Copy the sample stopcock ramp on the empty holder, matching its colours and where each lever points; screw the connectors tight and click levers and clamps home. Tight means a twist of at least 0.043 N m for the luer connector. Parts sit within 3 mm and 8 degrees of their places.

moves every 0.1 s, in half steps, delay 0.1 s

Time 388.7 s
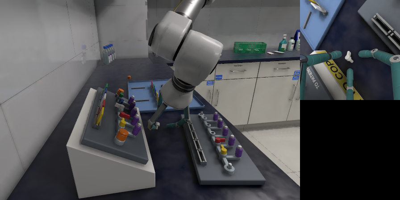C523 R508575381476581553519558421043t500472699i524514699m475514700e557468412

R504462507490476487500t500502500i498498500m503498500
R504456516484454475500t500505500i496497500m505497500
R505462525478434469500i496498500m505497500
R505472529474420466500t500505500i496498500m505497500
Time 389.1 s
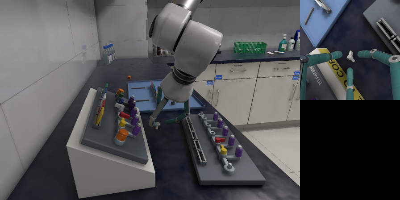C523 R508570382476586546535552422035t500476699i521512699m479512700e555461423

R505480529473412467500t500505500i496498500m504498500
R505486529473406472500t500503499i495497499m505497498
R505488529471404477500t500513496i483490494m518490493
R505490529471402484500t500502500i497498499m504498499e531502645
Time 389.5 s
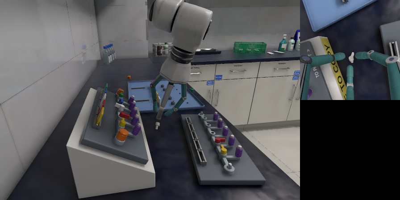C523 R508568385476595521575532442022t500482699i515509699m486508699e556458446

R505490529470402491500t500508498i490494497m510494497
R505490529470402500500t500493503i509505504m490506504
R505492529470402508500t500495502
R505494529470402512500
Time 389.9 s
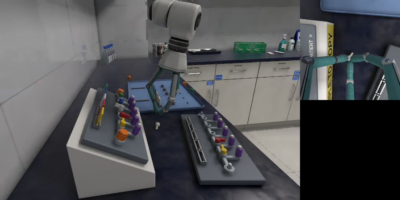C523 R509568388477597493596522484013t500485699i511506698m490506698e563460468

R505496529470402519500
R503496530469404526500
R503496530467406532500
R502498529469412538500
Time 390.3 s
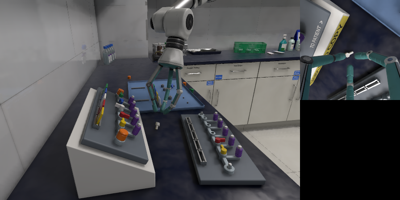C523 R509567390479592466590531529023t500482700i516509700m484509699e572466484

R500500525469418543500e565566571
R497508515472432541500e551564550
R494516506478448535500e538560531
R495514498485466527500e517544511
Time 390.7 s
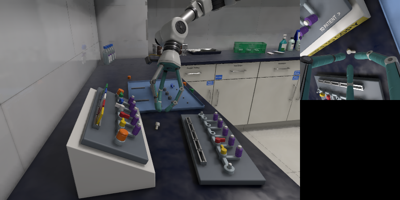C523 R509567392481581444564553556023t500482700i516509700m484509699e580475493

Re509528504
R501502497
hold
hold
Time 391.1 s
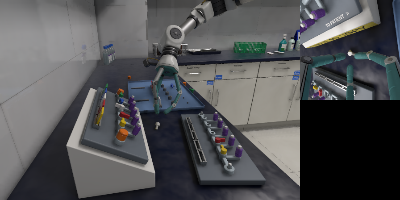C523 R508569392481576438552561559023t500482700i516509700m484509699e582478494

hold
R500514484500502500500
R497530470500504500500
R495544457500506500500
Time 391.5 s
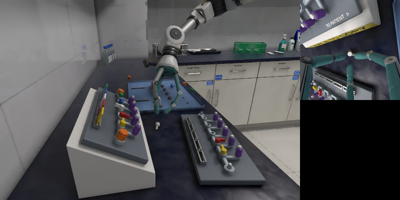C523 R508570391480576438552562559023t500482700i516509700m484509699e581479493

R492544456500506500500
R494530469
R499516482
hold
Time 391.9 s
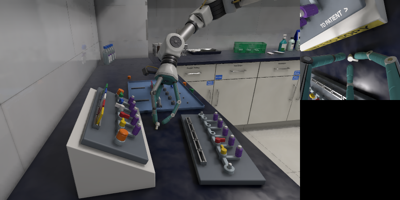C523 R506577385479576438554562557023t500482700i516509700m484509699e578483488

hold
hold
Rt500503500i497498500m502498500
Rt500505500i495497500m504497500
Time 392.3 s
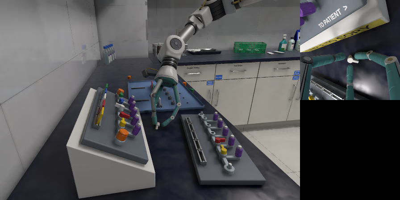C523 R506577385479576438554562557022t500483700i515509700m485509699e578483488

Rt500506500i495497500
Rt500502499i498499499
Rt500508497i489494496m510494496
Rt500501500i499500500m502499500
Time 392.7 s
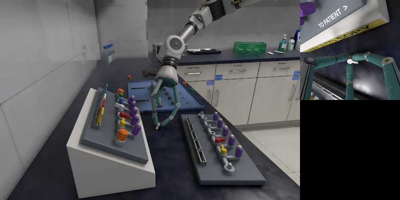C523 R506577385479576438554562557010t500489699i510505699m489506699e578483488

Rt500504499i495497498m505498498
Rt500510496i486492494m514493494
R503494498t500515494i480488491m520489491
R503480498t500513495i482490492m518490492
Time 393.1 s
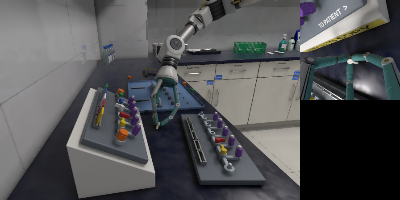C523 R506577385479576438554562557008t500491698i509505699m490506698e578483488

R503464498i481489491m519489492
R503452498
R503450498
R503462498
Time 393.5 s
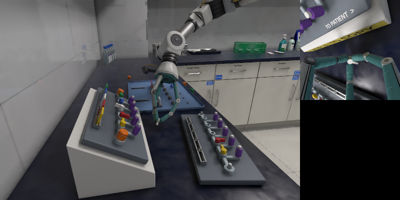C523 R506572385479576438554562557007t500491698i509505698m490505698e578480489

hold
hold
hold
hold
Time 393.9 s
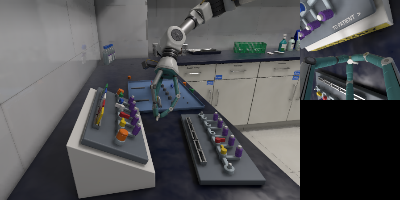C523 R506569385479576438554562557007t500491698i509505698m490505698e578479490

R517490489511486508500
R530486479522468520500
R549480464537446530500e476468477
R560476455548428537500e467462466
R567472451554416539500e457456451
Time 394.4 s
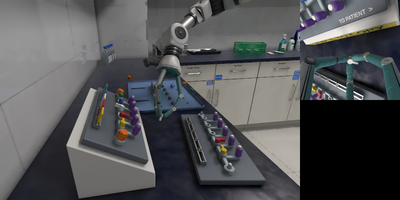C523 R511568382481581444537559572007t500491698i509505698m490505698e575475487

R569472448555408538500e454460441
R570472449555404533500
R571472447555400529500
R573474446553398525500
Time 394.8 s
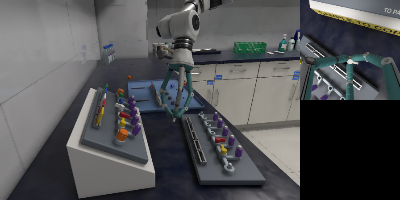C523 R522565375487591461486537592007t500491698i509505698m490505698e568469477

R573474446552396519500
R573474446549394514500
R573476446547394506500e457472389
R571482447544394501500e462474386
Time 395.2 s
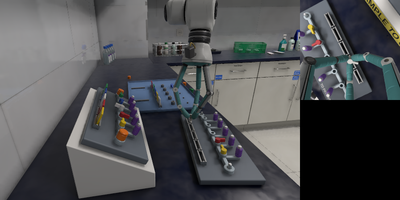C523 R533562368493598481435510575007t500491698i509505698m490505698e561465462

R568492449539400496500e468482385
R554510461532422496500
R538524474520446496500
R521524488
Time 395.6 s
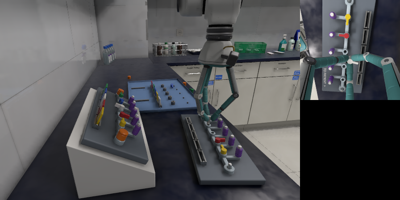C523 R543562362499600500406499535007t500491698i509505698m490505698e556463445

hold
R504506500502496499500i481490491m519491492
hold
R503500498
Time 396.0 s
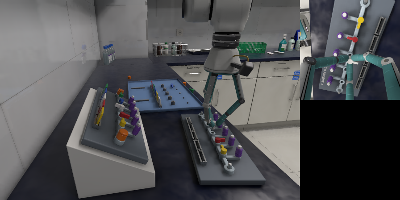C523 R544565362500600503404499527007t500491698i509505698m490505698e556464444

R503498498
hold
R503502496503506501500
R504506495505510502500
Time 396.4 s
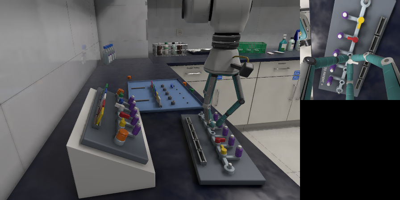C523 R544565361500600503404499527007t500491698i509505698m490505698e556464443

R504510495
R504510495t500513495i480490491m519490492
R503508498
R502506499
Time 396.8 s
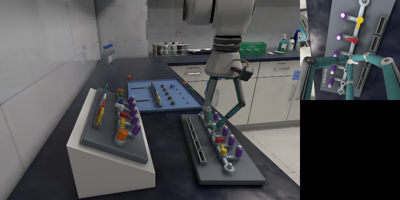C523 R545566361500600505405498531007t500491698i509505698m490505698e556465441

R500502500m520489491
R499502498
R501500497i479489490
R504500495t500513495
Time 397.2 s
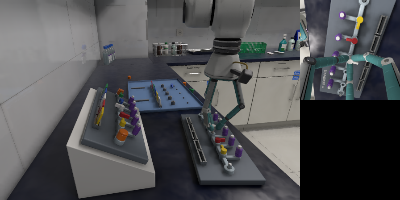C523 R544567361500600505405498531007t500491698i508505698m490505698e556465441

R508498498
R508498502
R505498504
R500500504t500514495m521489491
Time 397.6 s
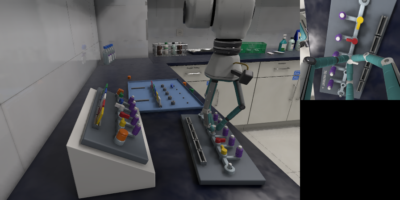C523 R545568361500600505405498531007t500491698i508505698m490505698e556465441

hold
R501502497
R503502496
hold
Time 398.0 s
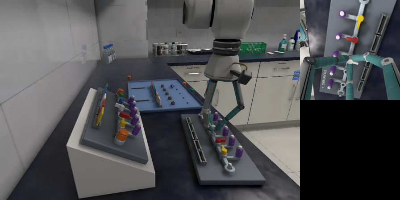C523 R545568361500600505405498531007t500491698i508505698m490505698e556466441

hold
Rt500513495i480489491m521490491
hold
hold
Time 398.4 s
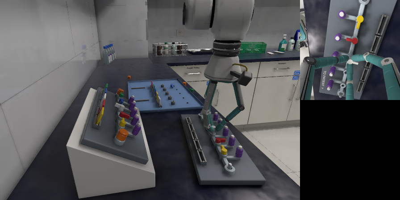C523 R545568361500600505405498531007t500491698i508505698m490506698e556466441

R502502499
R502508499
R503512501
R504512500
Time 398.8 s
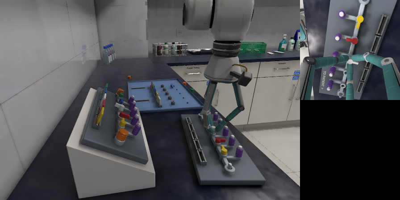C523 R544569361500600505405498531007t500491698i508505698m490506698e556466440

R504512500
R503512498
hold
R502506499i478489490
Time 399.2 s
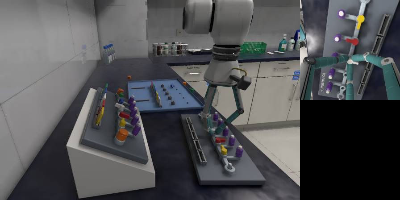C523 R545571361500600505405498531007t500491698i508505698m490506698e556467440

hold
Rt500514495m522489490
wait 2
R502500499
R502496499t500510497i483491493m517492494
Rt500503499i494497498m506497498
Rt500499500i501500500m499500500
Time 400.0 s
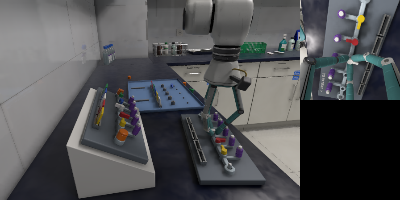C523 R545571361500600505405498531007t500491698i508505698m490506699e556467440

Ri501501500m499501500
Rt500499500i501501500m499501500
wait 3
R501478511503506501500
R501462527505516502500t500498500i502501500m499501500
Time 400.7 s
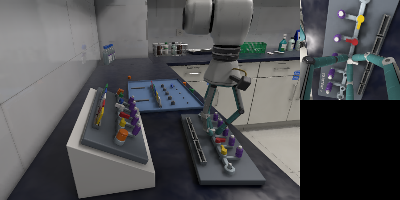C523 R545571361500600505405498531012t500489698i510506699m488507699e556467440

R496456562510534506500t500494500i505503500m496502500
R492464596517552509500t500493500i505504500m496503500
R486478631521570513500t500495501i503503500m497502500e514474575
R484490648523582517500e518476582
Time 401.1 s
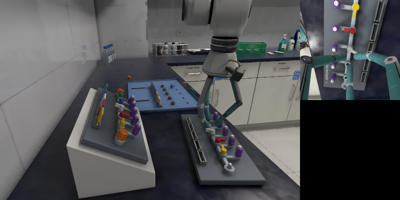C523 R543565371498599511412493547024t500482698i516510699m484509699e557463448

R483494658522588520500t500499501m499500501e523480586
R483498663524590523500
R481498664525588528500
R484500665525588529500
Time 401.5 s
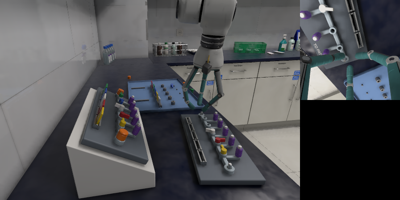C523 R540565396496597524444478580027t500480700i517510699m483510700e560460462

R484500665526586534500
R484500665523586537500
R484502665522584540500e539500579
R482502666522584543500e543502577
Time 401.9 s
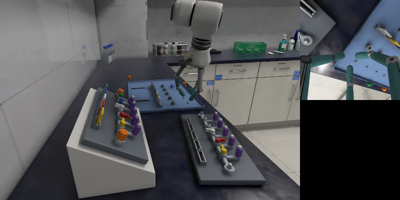C523 R537565423494592538490462592027t500480700i517510699m483510700e566460474

R482502666523582545500e544504574
R482500666523580549500e544508567
R483502663522576552500e546510566
R485502657520572553500e546510562
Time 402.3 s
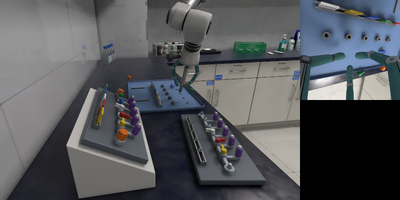C523 R533565450492586551539455581027t500480700i517510699m483510700e573461485

R487504640517564548500
R487506621514552542500
R492512596511538533500
R494518572508524523500
